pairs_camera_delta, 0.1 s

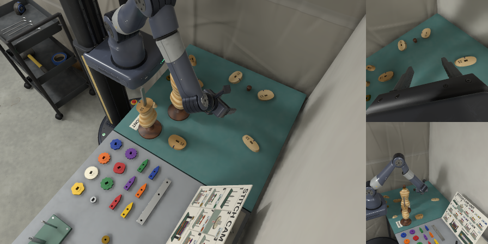R 170 -73 1028, 58 -4 81, 61 67 -41, 75. Base. Camera 986, 1 -53 -85

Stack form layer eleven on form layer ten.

position x=+49 y=-18 z=+32 rotation rx=-0.3 ry=+2.2 rz=+4.5 | base forward=+0 left=+0 turn_left=+0.0
